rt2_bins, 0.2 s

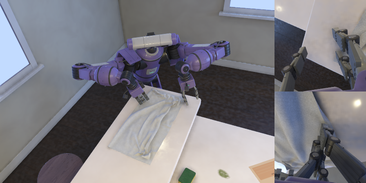R 391 -180 29, 0 37 -93, -100 0 0, 0. L 508 112 37, 19 20 -96, -20 -95 -24, 64. Camera 1471 -482 1111, -73 18 -66, 32 94 -10

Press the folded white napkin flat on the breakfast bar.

0 131 126 141 125 128 128 175 129 126 137 124 133 124 153
